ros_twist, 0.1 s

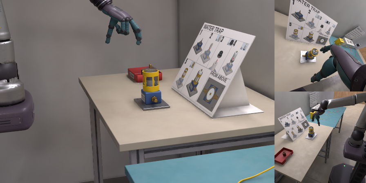R 496 50 237, 0 0 -100, 86 -52 0, 96, tips 15 -12 123, 23 106 124, 6 107 125, -10 40 66, -22 39 60. Base. Camera 137 -1566 494, 23 94 -26, 97 -25 -3

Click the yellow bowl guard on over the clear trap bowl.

twist: {linear: {x: -0.046, y: 0.030, z: 0.020}, angular: {x: 0.03, y: -0.09, z: 0.08}}
gripper: {position: 0.096}
thumb: {thumb_x: 0.000, thumb_y: 0.000, thumb_z: 0.000}
index: {index_x: 0.000, index_y: 0.000, index_z: 0.000}
middle: {middle_x: 0.000, middle_y: 0.000, middle_z: 0.000}
ring: {ring_x: 0.000, ring_y: 0.000, ring_z: 0.000}
little: {little_x: 0.000, little_y: 0.000, little_z: 0.000}
cmd_vel: {linear: {x: 0.000, y: 0.000}, angular: {z: 0.00}}
